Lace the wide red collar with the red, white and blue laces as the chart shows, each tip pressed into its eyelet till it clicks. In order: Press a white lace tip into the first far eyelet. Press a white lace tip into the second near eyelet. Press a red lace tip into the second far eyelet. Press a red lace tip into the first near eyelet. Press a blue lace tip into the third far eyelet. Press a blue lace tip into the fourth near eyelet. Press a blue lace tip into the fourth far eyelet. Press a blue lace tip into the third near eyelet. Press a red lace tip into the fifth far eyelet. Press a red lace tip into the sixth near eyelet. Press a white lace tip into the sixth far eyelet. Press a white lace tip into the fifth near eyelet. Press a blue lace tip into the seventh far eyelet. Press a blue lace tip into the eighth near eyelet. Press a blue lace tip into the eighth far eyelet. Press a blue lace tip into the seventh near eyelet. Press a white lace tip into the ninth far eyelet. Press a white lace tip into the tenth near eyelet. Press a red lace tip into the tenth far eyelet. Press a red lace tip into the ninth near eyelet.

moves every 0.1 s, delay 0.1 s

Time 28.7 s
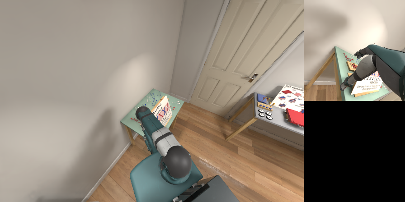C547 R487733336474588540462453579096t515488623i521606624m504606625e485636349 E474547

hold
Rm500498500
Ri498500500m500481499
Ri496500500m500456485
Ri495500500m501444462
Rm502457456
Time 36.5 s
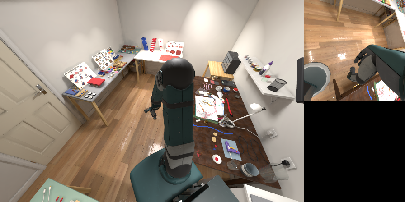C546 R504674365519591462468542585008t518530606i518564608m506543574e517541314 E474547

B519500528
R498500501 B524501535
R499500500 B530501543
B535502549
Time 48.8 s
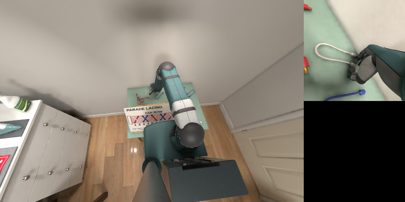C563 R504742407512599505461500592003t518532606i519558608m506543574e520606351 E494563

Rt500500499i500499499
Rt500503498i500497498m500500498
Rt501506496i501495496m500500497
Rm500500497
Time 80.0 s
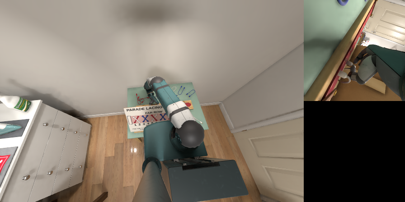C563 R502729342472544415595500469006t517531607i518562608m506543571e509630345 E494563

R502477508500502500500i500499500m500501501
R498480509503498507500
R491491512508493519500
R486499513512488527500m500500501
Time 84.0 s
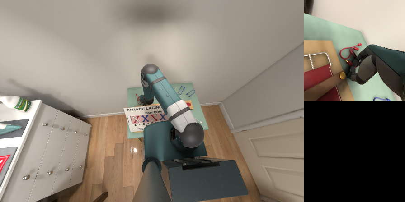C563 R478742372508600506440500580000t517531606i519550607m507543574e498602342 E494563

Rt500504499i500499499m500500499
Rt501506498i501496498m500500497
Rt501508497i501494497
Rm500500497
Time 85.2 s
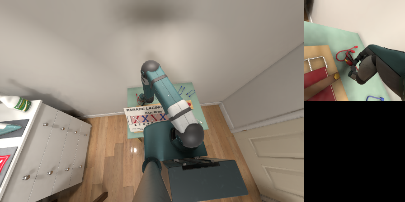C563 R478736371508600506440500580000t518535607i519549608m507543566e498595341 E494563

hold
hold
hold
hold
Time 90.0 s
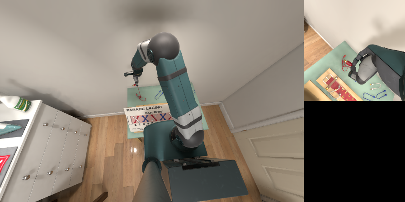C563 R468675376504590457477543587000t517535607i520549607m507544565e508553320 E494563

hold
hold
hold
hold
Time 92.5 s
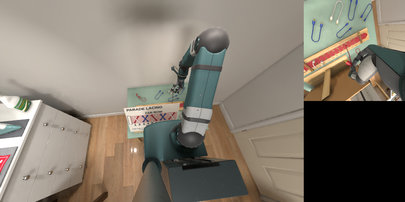C563 R545677358438558446570572497000t517535607i520548607m507545563e549555330 E494563

R511517496483518494500
R485527495483509493500
R460532493484500492500t501507497i501494497m500500499
R444530492484494491500t501506497i501495497
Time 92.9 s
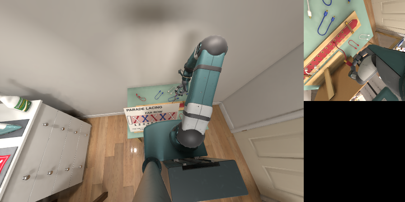C563 R548683355430551450571560462000t517535607i520548607m507545563e554566338 E494563

R440525492484491489500t501507497
R442525491485490488500t501508496i501494496
R445528491487490486500i502493495
R449534493488491485500t501509495
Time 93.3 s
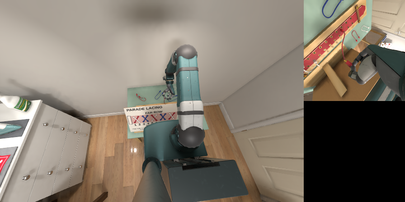C563 R525695351444547431583539459000t517535607i520548607m507545562e534582347 E494563

R454540494488492484500
R462548494489494483500
R471552494491495484500
R484544496495497490500
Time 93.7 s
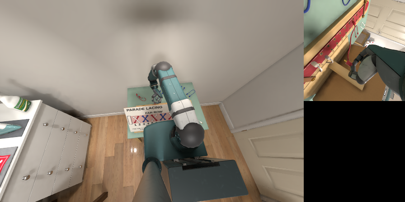C563 R505711347465545418594510466000t517535607i520548607m507545562e513609349 E494563

R495531498
R501516500
hold
Rt501507497i501494497
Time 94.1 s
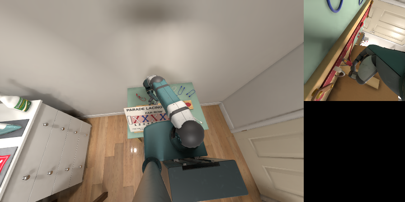C563 R501725346472543414595500469000t517535607i520548607m507545562e508630345 E494563

R501500501t501505498i501496498m500500501
Rm500499502
Ri500496497
R501502502m500499502
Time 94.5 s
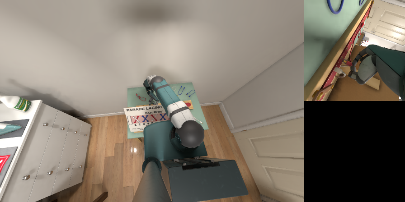C563 R501725346471544415595500468000t517534607i521548608m507545563e509630346 E494563

R502504503500501499500
R502505503
R501505501
R500504500
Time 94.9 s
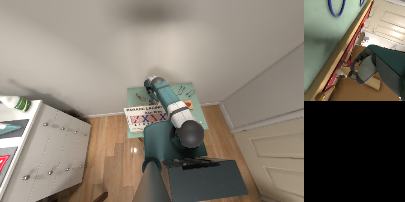C563 R501727347471544415595500467000t517534607i520548607m507544565e510632345 E494563

R500503500
R501503500
R501502500
Rt501506497
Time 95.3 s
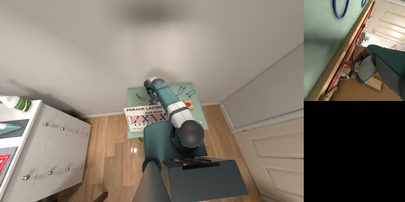C563 R501728347471544415595500467000t517534607i520548607m507544565e510634345 E494563

R500501501t501507497i501495497
R501501503500500500500t501507496i501494496m500501499
R502501505500501500500t501508496
R502501506t501509495i501493495m500501498
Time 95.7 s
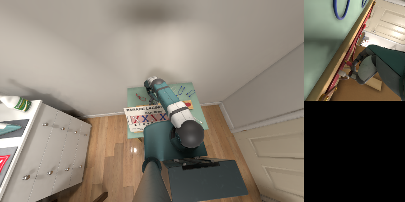C563 R501728348471544415594500467000t517535607i520549607m507544565e510634345 E494563

R502502506500501500500
Ri500492494
R500503501i501492495
R499504500
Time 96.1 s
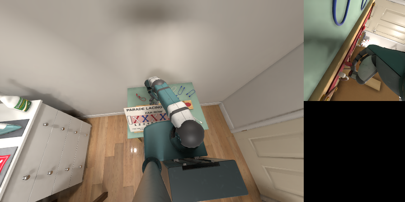C563 R502728350469544416594500466000t517535607i520549607m507545563e511636345 E494563

R499505500
R500505499
R501505499
R500505500
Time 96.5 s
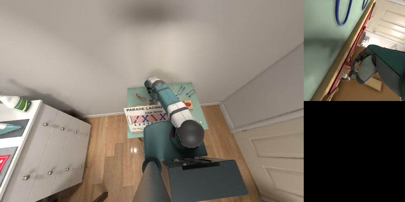C563 R502729349470544415594500466000t517535607i520549607m507545563e511638345 E494563

R499505500
hold
hold
R500503501t501508496i501494495m500500501
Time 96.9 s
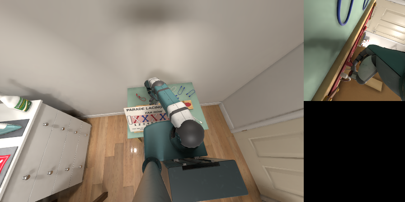C563 R502730349470544416594500466000t517535607i519549608m507545563e511638345 E494563

Rt501503498i500502498m500500502
R500501501t501497499i499511500m500499507
R500500501t501495501i498514500m500497509
R501494502t501494502i497513501m499498508
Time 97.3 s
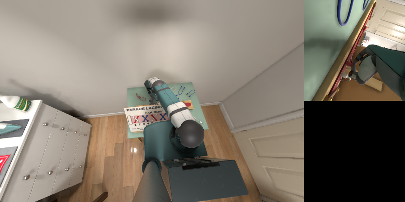C563 R502730349470544416594500466000t517534606i519555607m507544567e511638344 E494563

R502487504t501496500i499506500m499500506
R503480506500501500500t500499499i499502500
R505477507501503499500
R515483504508508492500
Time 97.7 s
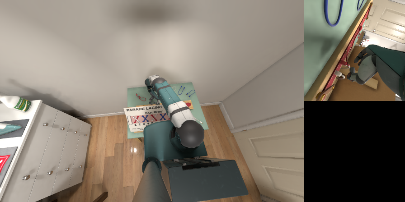C563 R503724351468544416594500465009t518530606i518564607m506543574e512633346 E494563

R525493500516515484500i500499500
R529498498521519479500
R528499498522521478500
R527499498521522478500
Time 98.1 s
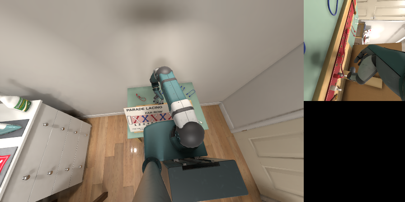C563 R513722352465570437582490444009t518530606i518564608m506543574e517614350 E494563

R527500498520524478500
R527501498520526478500
R525503498519526480500
R522506499516525482500
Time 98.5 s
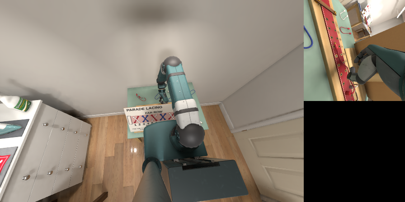C563 R525723353475593473552490415008t518530606i518564608m506543574e526598351 E494563

R518509499514522485500
R513510500510517489500
R509509500506511493500
R504506500503506497500
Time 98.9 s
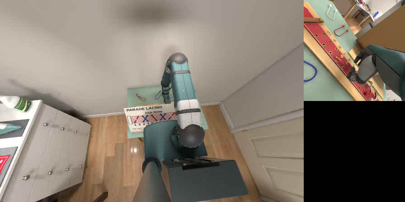C563 R533727354489599496524499403008t518530606i518564608m506543574e531592350 E494563

R501502500
R500500499500500500500
hold
R501501500t500505500i501495500
R505508503500502500500
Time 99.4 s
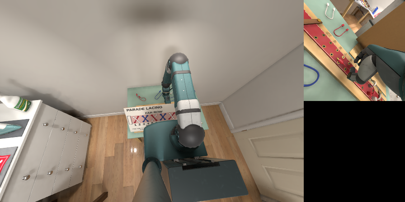C563 R534728353490600498521500402008t518530606i518564608m506543574e532593351 E494563

R510515505500504500500
R511519504500504500500i500495500
R507517503t500501500i500495500
R502512501t500501500i500495500
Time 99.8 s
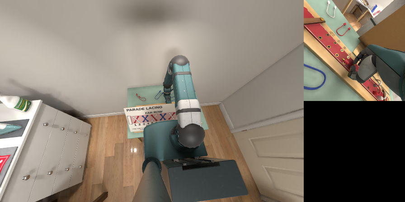C563 R537733355490600498517500402001t518535606i519559608m506544575e535598352 E494563

R500506500t500502500i501495500
R500502500t500503500i501495500
Rt500503500
R500502501t500503500i500496500
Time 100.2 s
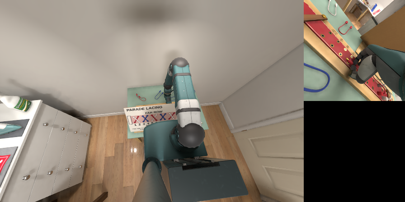C563 R538736355490600498517500401000t518536607i519553608m506544575e536601353 E494563

Rt499505500i500495499
hold
Rt500503498i501497499m500500499
R500503501500500500500t500506496i501494496m500500497
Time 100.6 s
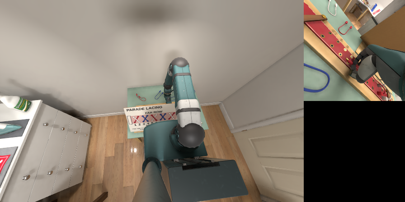C563 R538736355490600498517500401000t518538608i519552608m506544575e536601353 E494563

Rt501508495i502492495
Rm500500497
Rm500500497
R501500500m500500497
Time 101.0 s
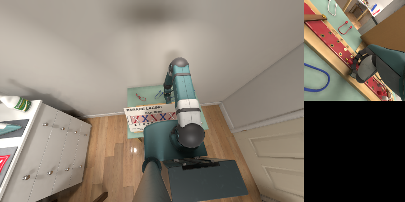C563 R538736355491600498517500401000t519538606i522551607m506544572e536601353 E494563

R501498500m500500497
R500492500t499507496i497494497m500500497
R500486500t499505497i497496498m500500497
R500481500t499504498i498497498m501500497
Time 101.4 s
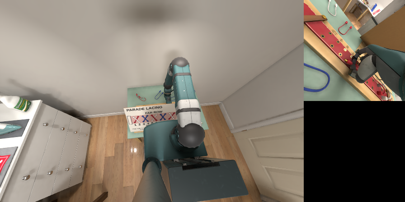C563 R538735355491600498517500401000t519538607i522551608m506544568e536600352 E494563

R500481500m500501498
R500488500
hold
hold
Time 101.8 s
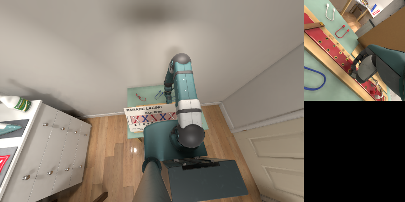C563 R538728355490600499517500401000t518538607i519552608m506544565e536593351 E494563

R500500500
hold
R499498499500499500500
R495488498497495503500
R489478497494489506500
